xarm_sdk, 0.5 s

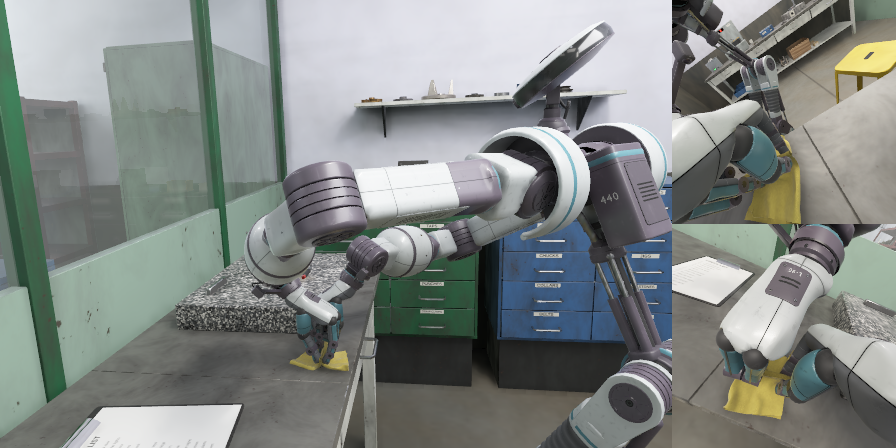R 410 488 868, -19 11 -98, 71 70 -6, 0, tips 21 47 154, 25 68 156, 9 56 78. L 361 534 875, -6 0 -100, 72 69 -4, 0, tips 22 -48 151, 25 -70 153, 9 -56 78. Camera -533 1104 1401, 80 -56 -19, -58 -81 -4
right.set_servo_cartesian([409.7, 488.2, 867.8, -176.5, -12.2, 133.7])
right.set_gripper_position(0)
right.move_thumb(21.5, 46.9, 154.1)
right.move_index(25.1, 67.6, 155.9)
right.move_middle(8.8, 56.2, 78.2)
left.set_servo_cartesian([360.9, 534.2, 874.9, -177.7, -2.2, 133.9])
left.set_gripper_position(0)
left.move_thumb(22.0, -48.3, 151.4)
left.move_index(25.1, -69.6, 153.3)
left.move_middle(9.0, -56.2, 78.5)

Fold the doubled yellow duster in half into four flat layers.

right.set_servo_cartesian([431.0, 509.3, 865.9, -176.8, -12.3, 133.7])
right.move_thumb(22.4, 63.2, 149.2)
right.move_index(26.9, 50.7, 149.9)
right.move_middle(8.9, 55.6, 78.4)
left.set_servo_cartesian([382.9, 556.0, 870.9, -178.0, -2.3, 133.9])
left.move_thumb(22.0, -53.4, 149.9)
left.move_index(26.0, -63.3, 151.2)
left.move_middle(8.9, -56.2, 78.4)
